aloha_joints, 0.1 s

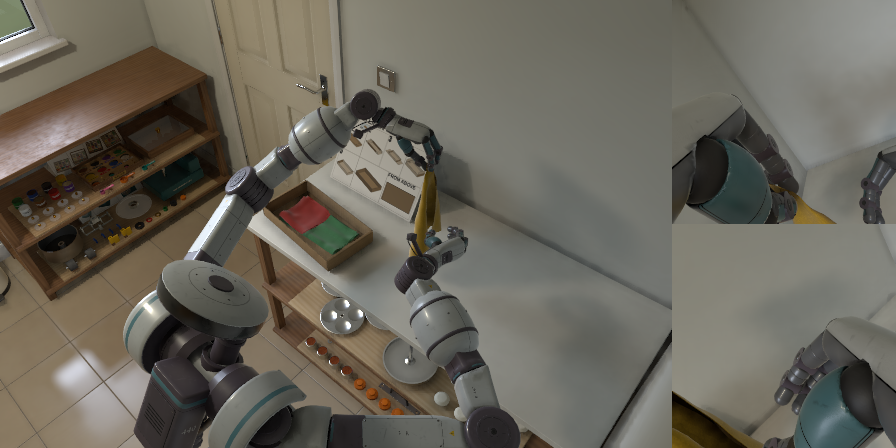R joints 122 52 -81 118 26 -63 148, 856 -102 1086, 63 68 -39, 73 -68 0, 35, tips 22 31 153, 30 86 154, 6 86 154. L joints 132 26 -59 65 112 -67 -29, 898 0 1270, 15 -41 -90, -31 84 -44, 0, tips 20 -51 152, 30 -68 155, 6 -63 153. Torso joints 307. Base. Camera -128 -746 2293, 47 53 -71, 71 -70 -6
[2.298, 0.460, -1.037, 1.134, 1.951, -1.175, -0.510, 0.00, 0.020, -0.051, 0.152, 0.030, -0.068, 0.155, 0.006, -0.063, 0.153, 2.133, 0.904, -1.422, 2.061, 0.451, -1.092, 2.585, 0.29, 0.022, 0.031, 0.153, 0.030, 0.086, 0.154, 0.006, 0.086, 0.154, 0.307, 0.000, 0.000, 0.000]

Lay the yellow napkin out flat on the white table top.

[2.303, 0.458, -1.036, 1.130, 1.951, -1.177, -0.510, 0.00, 0.022, -0.059, 0.149, 0.029, -0.061, 0.152, 0.006, -0.064, 0.153, 2.181, 0.860, -1.425, 2.019, 0.493, -1.107, 2.568, 0.25, 0.022, 0.033, 0.153, 0.030, 0.084, 0.154, 0.006, 0.084, 0.154, 0.304, 0.000, 0.000, 0.000]
